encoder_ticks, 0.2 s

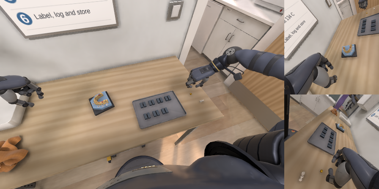R joints 96 82 -114 94 131 -63 -87, 434 -397 64, 3 3 -100, 14 99 3, 10, tips 17 29 107, 18 64 108, 6 44 74, -10 40 66, -21 39 60. L joints 92 87 -83 122 98 -60 -5, 441 308 202, 0 -1 -100, -76 65 -1, 11, tips 15 -29 124, 15 -66 126, 6 -43 74, -10 -40 66, -21 -39 59. Torso joints 732. Base. Camera 120 -19 553, 56 -15 -81, -26 -97 0
3145,2977,748,3113,3538,1335,1058,10,17,29,107,18,64,108,6,44,74,-10,40,66,-21,39,60,3095,3032,1099,3439,3162,1365,1993,11,15,-29,124,15,-66,126,6,-43,74,-10,-40,66,-21,-39,59,732,0,0,2048

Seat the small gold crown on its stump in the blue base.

3186,2954,667,3088,3547,1331,1017,10,17,29,107,17,65,108,6,44,74,-10,40,67,-20,39,60,3073,3034,1127,3438,3162,1359,1994,11,15,-28,124,15,-66,125,6,-44,74,-10,-40,66,-21,-39,59,731,0,0,2048
